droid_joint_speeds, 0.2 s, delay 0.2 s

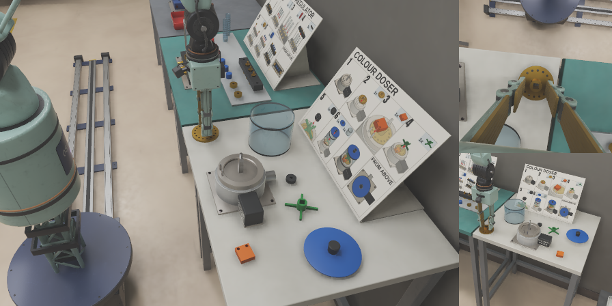R joints 5 36 132 -1 12 -2, 583 -47 43, -1 0 -100, 3 100 0, 48. Torso joints 165. Base. Camera 426 -978 786, 18 71 -68, 97 -24 1

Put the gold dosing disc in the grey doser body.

[0.01, 0.00, 0.00, 0.00, 0.00, -0.01, 0.73, 0.000, 0.000, 0.000, 0.00]
